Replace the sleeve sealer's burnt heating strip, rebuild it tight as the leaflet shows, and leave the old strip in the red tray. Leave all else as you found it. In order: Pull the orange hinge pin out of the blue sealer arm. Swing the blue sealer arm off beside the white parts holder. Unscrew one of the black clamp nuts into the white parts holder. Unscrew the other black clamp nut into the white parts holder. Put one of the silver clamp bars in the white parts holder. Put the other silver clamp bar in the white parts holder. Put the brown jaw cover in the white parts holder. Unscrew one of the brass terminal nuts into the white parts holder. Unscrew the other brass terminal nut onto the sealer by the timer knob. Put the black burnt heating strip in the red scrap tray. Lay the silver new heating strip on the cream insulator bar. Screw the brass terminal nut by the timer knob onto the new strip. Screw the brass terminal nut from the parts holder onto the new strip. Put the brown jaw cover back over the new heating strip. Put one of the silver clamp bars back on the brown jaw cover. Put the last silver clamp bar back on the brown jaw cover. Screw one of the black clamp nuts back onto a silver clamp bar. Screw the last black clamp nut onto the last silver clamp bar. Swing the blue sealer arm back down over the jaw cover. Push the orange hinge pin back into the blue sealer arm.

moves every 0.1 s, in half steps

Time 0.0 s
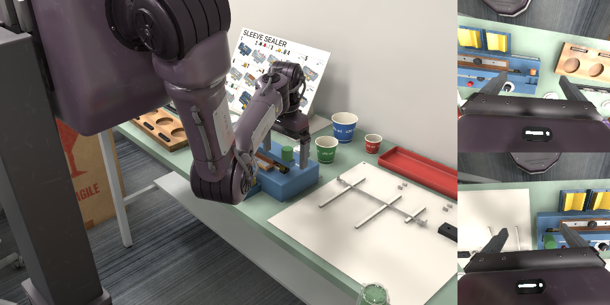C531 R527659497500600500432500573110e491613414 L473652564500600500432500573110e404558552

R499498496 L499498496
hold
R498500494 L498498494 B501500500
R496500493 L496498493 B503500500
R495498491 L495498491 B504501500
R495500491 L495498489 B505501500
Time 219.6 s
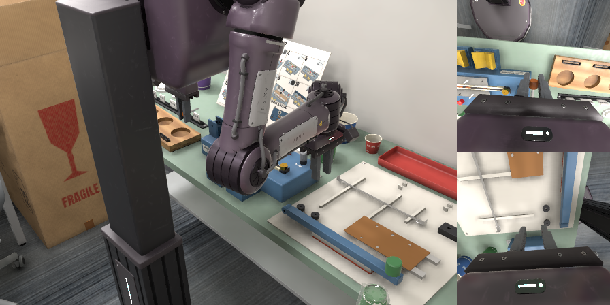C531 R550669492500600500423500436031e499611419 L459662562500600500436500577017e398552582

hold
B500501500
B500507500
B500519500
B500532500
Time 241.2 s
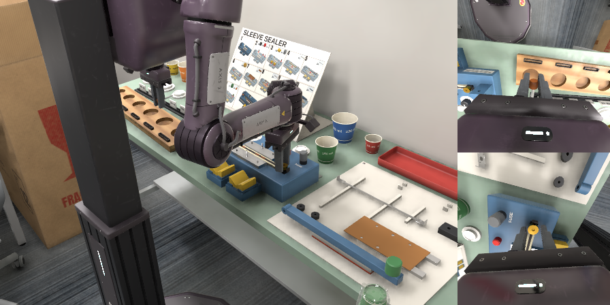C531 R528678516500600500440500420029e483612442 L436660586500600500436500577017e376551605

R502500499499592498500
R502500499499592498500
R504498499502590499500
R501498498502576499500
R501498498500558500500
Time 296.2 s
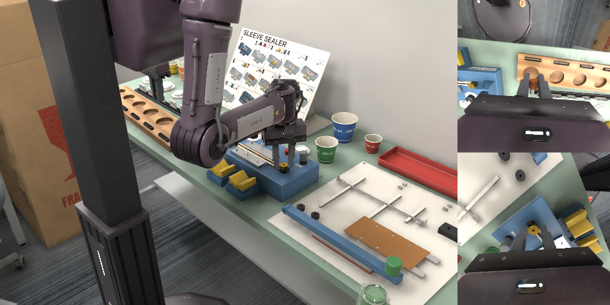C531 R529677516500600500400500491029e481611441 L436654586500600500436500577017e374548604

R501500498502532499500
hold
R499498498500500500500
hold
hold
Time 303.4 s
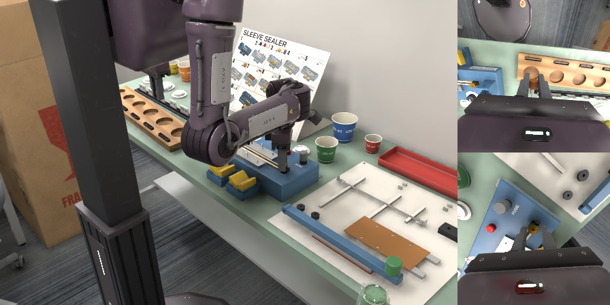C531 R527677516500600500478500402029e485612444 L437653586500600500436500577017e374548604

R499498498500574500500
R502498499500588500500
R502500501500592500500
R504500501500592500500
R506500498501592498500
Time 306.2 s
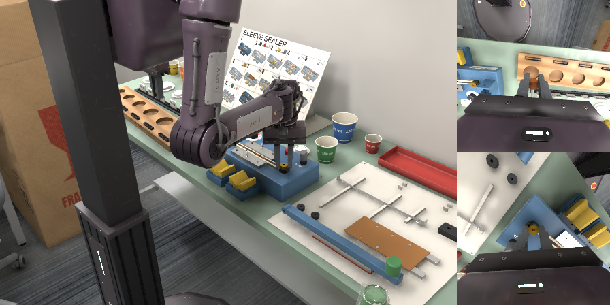C531 R529677517501600500400501503021e481611441 L436652586500600500436500577017e373548604

R499500496500460500500
R499500496500442500500
R499500496500432500500
R498498494498426501500
R498498494498424501500
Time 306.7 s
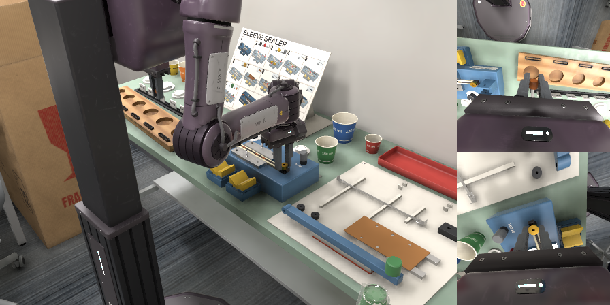C531 R528677516500600500416500446021e482611442 L436652586500600500436500577017e373548604

R498498494500424500500
R498498492500424500500
R498498492500424500500
R498498492500426500500
R498498494500438500500
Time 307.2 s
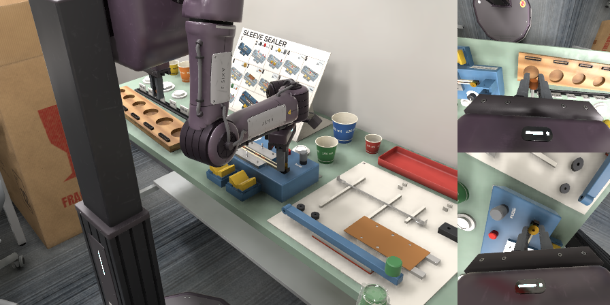C531 R527677516500600500471500404021e485612443 L437652586500600500436500577017e373548604

R500498494499452498500
R500498494499472498500 L499498496
hold
hold
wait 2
L501500496
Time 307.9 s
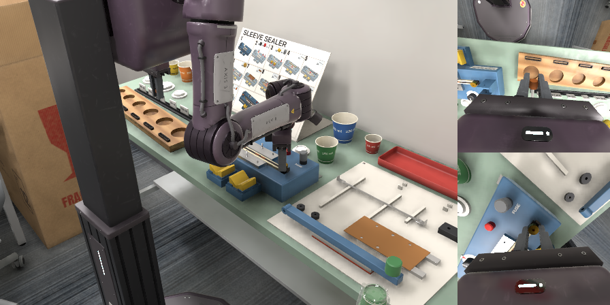C531 R527677516500600500488500401021e487612443 L436652586500600500436500577017e373548604

L501502496
hold
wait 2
R499496496
R498494494
R498492494
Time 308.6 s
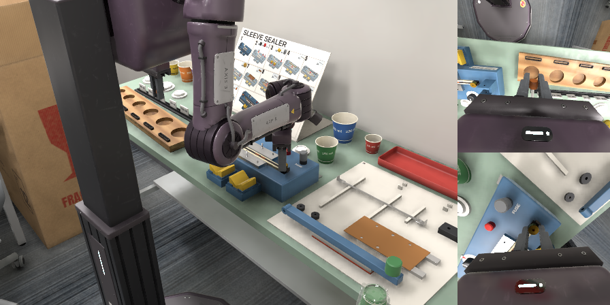C531 R527677516500600500488500401021e487612443 L437653586500600500436500577017e373548604

R499498496500500500500
R499496496
hold
hold
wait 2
R499496496500502500515
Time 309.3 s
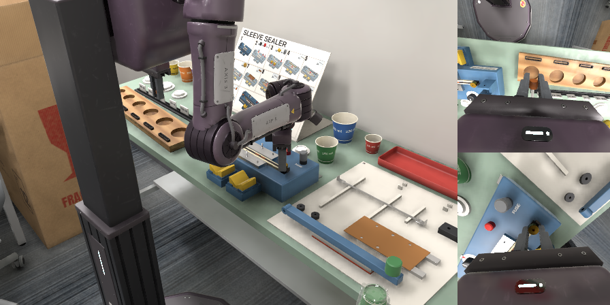C531 R527677516500600500488500401021e487612443 L437653586500600500436500577017e373548604

R498494494500502500508
hold
hold
hold
hold
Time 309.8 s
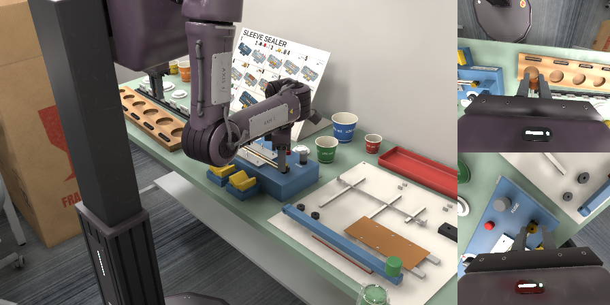C531 R527677515500600500487500401029e486612444 L436653586500600500436500577017e373548604

hold
hold
hold
R499500498500524500500
R502500499500550500500
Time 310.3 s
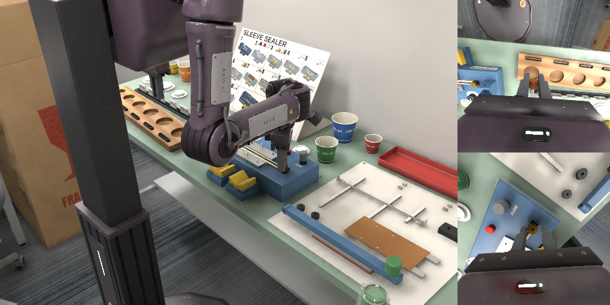C531 R527677515500600500475500403029e486612444 L437653586500600500436500577017e373548604

R502500501500570500500
R502500501500586500500
R501500502502592499500
R502500499502592499500
R503500497500592500500
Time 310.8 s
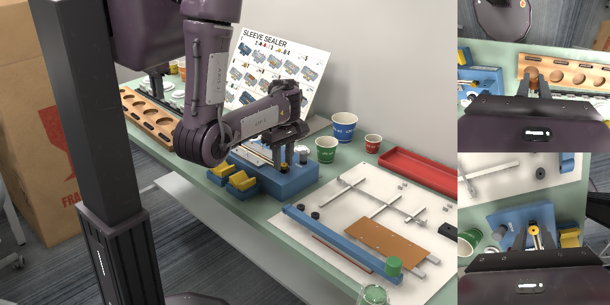C531 R528677516500600500412500453029e482611442 L437653586500600500436500577017e373548604

R504500499500590500500
R502500499500576500500
R501500498499558498500
R501500498499532498500
R501500498500510500500
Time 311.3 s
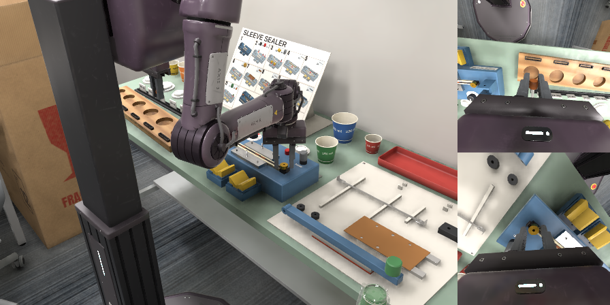C531 R529677516501600499400501505029e481611441 L437653586500600500436500577017e373548604

hold
hold
R499498498502500499471
hold
hold
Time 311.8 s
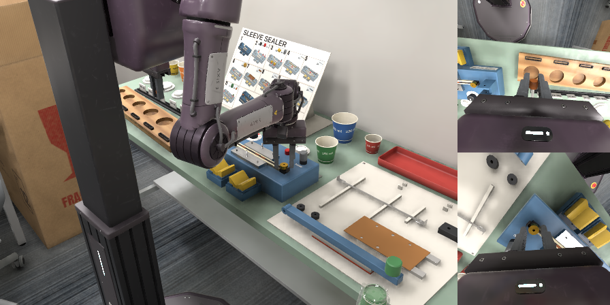C531 R529677516501600500400501506024e481611441 L437653586500600500436500577017e373548604

hold
hold
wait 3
R499500496500480500500
R499498496500458500500
R499498496500442500500
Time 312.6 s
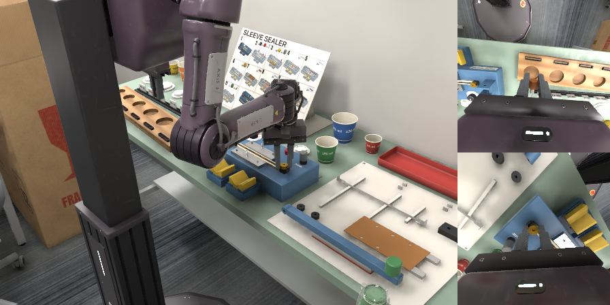C531 R529677516500600500400500490021e481611441 L437653586500600500436500577017e373548604

R499498496500432500500
R497498497500426500500
R497498497500424500500
R496498495500424500500
R496496495500426500500
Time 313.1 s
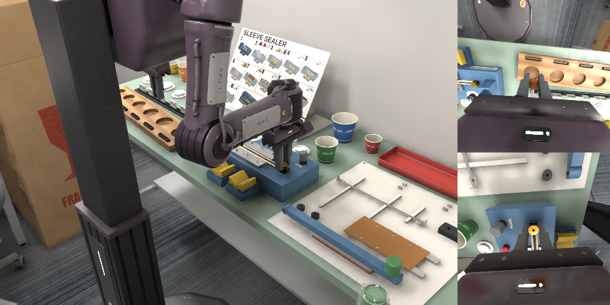C531 R528677516500600501430501429021e483612442 L437653586500600500436500577017e373548604

R498496494500426500500
R498496492500428500500
R498496492499438498500
R498494494499452498500
R498494494500474500500
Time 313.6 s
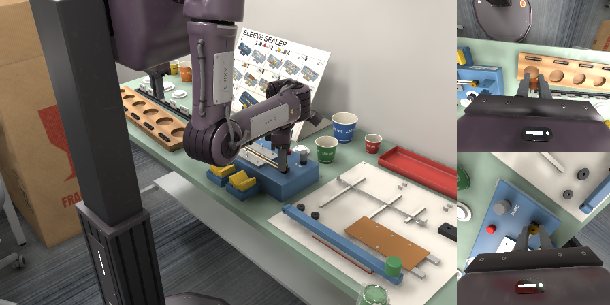C531 R527677516500600500484501401021e487612443 L437653586500600500436500577017e373548604

hold
hold
R499498496500500500500 L499494496
hold
hold
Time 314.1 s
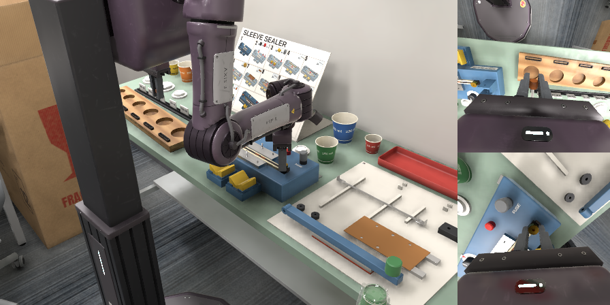C531 R527677516500600501489501401021e487612444 L437652586500600500436500577017e373548604

hold
R499500498500500500500 L499494498
hold
hold
hold
R499500498500500500515
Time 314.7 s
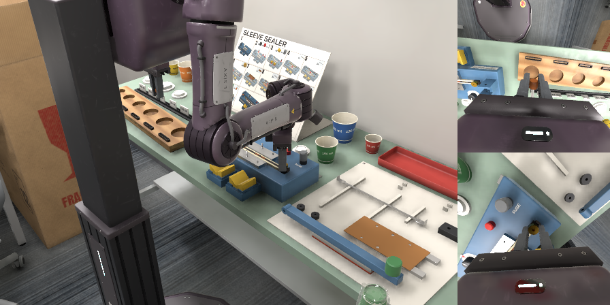C531 R527677516500600500489500401021e487612444 L437652586500600500436500577017e373547604

R499500498500500500508
hold
hold
hold
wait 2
R501498496
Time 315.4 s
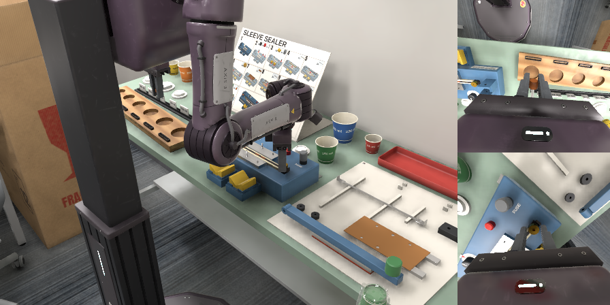C531 R527677516500600500489500401029e487613444 L437652586500600500436500577017e373547604

hold
hold
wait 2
R499498498
R499492498500504500500
hold
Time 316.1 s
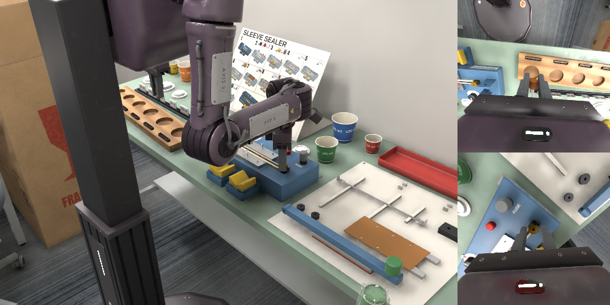C531 R528676516500600500487500401029e486613445 L437652586500600500436500577017e373547604

R499496496
hold
hold
R499500498500524500500
R499500498500550500500
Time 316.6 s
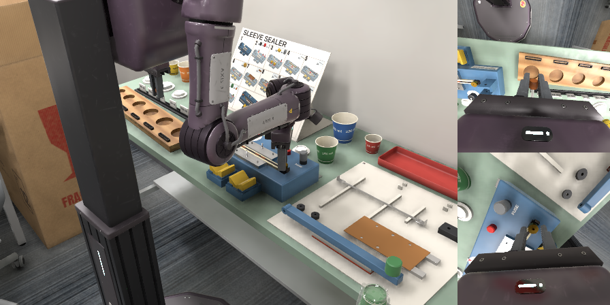C531 R527676516500600500475500403029e485612445 L437652586500600500436500577017e373547604

R499498498500570500500
R502498499500586500500
R502500501500592500500
R502502501502592499500
R504502501501592498500
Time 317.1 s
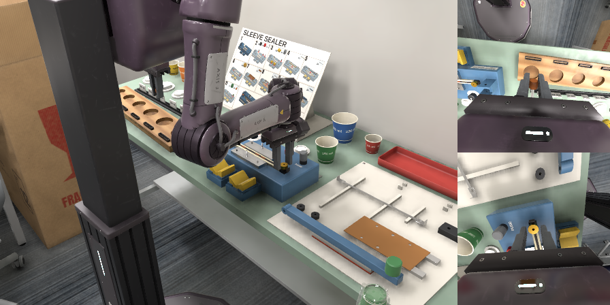C531 R528676516500600500416500446029e481612443 L436652586500600500436500577017e373547604

R504502499499590498500
R503500497500578500500
R501500498500558500500
R501500498500532500500
hold
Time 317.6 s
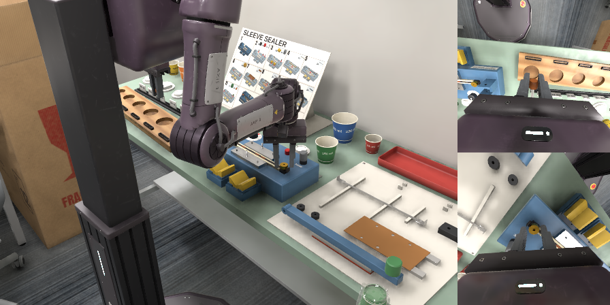C531 R529677516500600499400500506029e481611441 L437652586500600500436500577017e373547604

hold
R499498498
hold
R499500498
R499502498
R499502498
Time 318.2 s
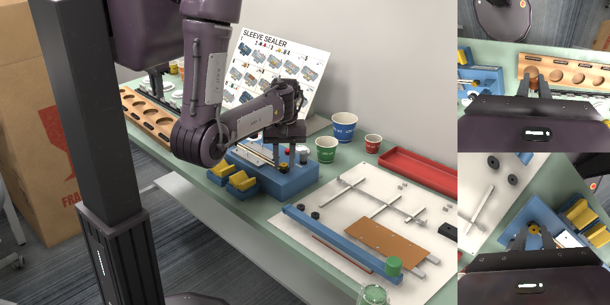C531 R529677516500600499400500506029e481611441 L437652586500600500436500577017e373547604

hold
hold
R499500498500500500471
hold
hold
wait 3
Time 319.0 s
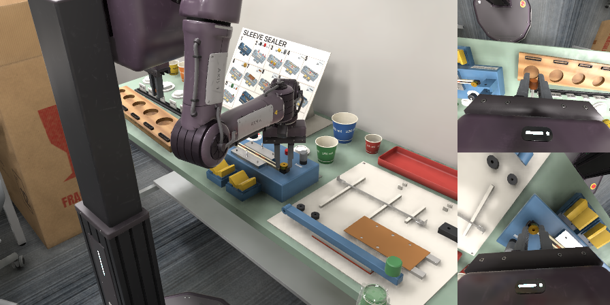C531 R529677517500600499400500506021e481611441 L436652586500600500436500577017e373547604

hold
hold
R501498496502480499500
R499498496502460499500
R499496496500444500500
R497496497500430500500
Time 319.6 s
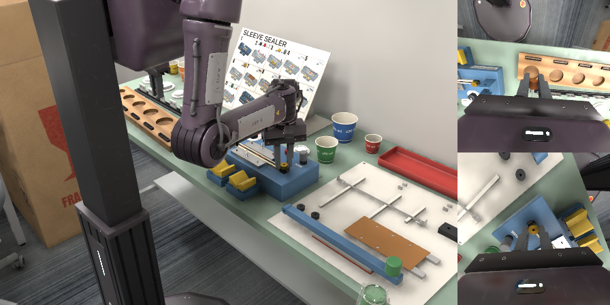C531 R528677517501600500401501485021e481611442 L437652586500600500436500577017e373548604

R497496497500426500500
R496496495500424500500
R496496495500424500500
R496494495500426500500
R496494495499426498500
